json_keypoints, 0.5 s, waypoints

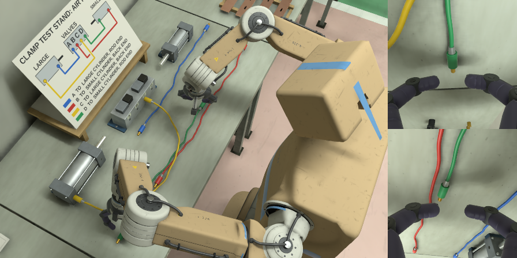R 446 -171 64, 12 -29 -95, 95 30 3, 30, tips 0 -24 130, 0 23 130. L 440 353 41, 1 34 -94, -100 2 0, 30, tips 0 23 130, 0 -24 130. Base. Camera 88 576 1254, 23 -46 -86, -89 -46 1
{"right": {"points": [432.0, -135.7, 177.7, 422.5, -178.4, 63.1, 470.3, -163.5, 64.6], "thumb": [0.0, -23.9, 129.8], "index": [0.0, 22.7, 130.1]}, "left": {"points": [439.2, 311.3, 153.9, 414.7, 353.1, 41.3, 465.1, 352.1, 41.2], "thumb": [0.0, 23.3, 129.7], "index": [0.0, -23.6, 130.1]}, "base": [0.0, 0.0, 0.000]}

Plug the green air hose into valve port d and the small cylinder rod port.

{"right": {"points": [437.4, -155.4, 154.7, 412.6, -196.3, 41.8, 462.5, -196.7, 42.0], "thumb": [0.0, -24.1, 129.4], "index": [0.0, 22.6, 130.2]}, "left": {"points": [439.3, 311.4, 153.6, 414.9, 353.2, 41.0, 465.2, 352.2, 40.9], "index": [0.0, -23.8, 130.1]}, "base": [-0.1, 0.1, 0.000]}
